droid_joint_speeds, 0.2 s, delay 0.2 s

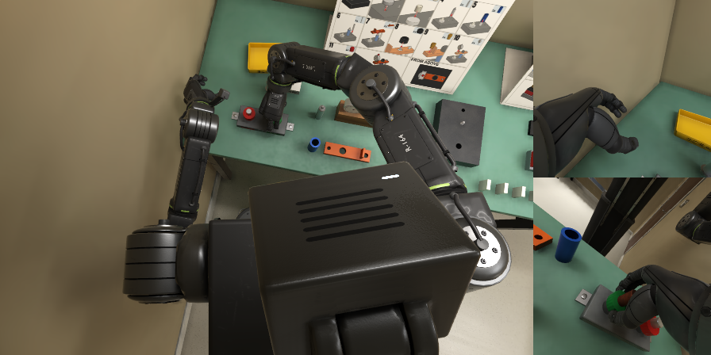R joints 71 -5 -126 43 -40 72 52, 433 26 56, 0 0 -100, -94 34 0, 30, tips 12 18 104, 20 60 105, 5 61 105, -8 36 47, -18 35 43. L joints -6 13 -11 118 -11 -65 79, 493 201 145, 44 -38 -82, -66 -75 0, 44, tips 13 -11 104, 20 -68 105, 5 -67 105, -8 -34 55, -18 -33 51. Torso joints 906. Base. Camera 119 62 1004, 15 0 -99, -2 -100 0

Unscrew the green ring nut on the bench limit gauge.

[0.16, 0.63, -0.05, 1.10, -0.01, -1.54, 1.56, 0.55, 0.001, -0.014, 0.001, 0.000, 0.020, 0.001, 0.002, 0.014, 0.001, 0.000, 0.000, 0.000, 0.000, 0.000, 0.000, -0.01, 0.00, 0.00, 0.02, 0.00, -0.01, 0.00, 0.45, 0.000, 0.000, 0.000, 0.000, 0.000, 0.000, 0.000, 0.000, 0.000, 0.000, 0.000, 0.000, 0.000, 0.000, 0.000, -0.003, 0.000, 0.000, 0.00]
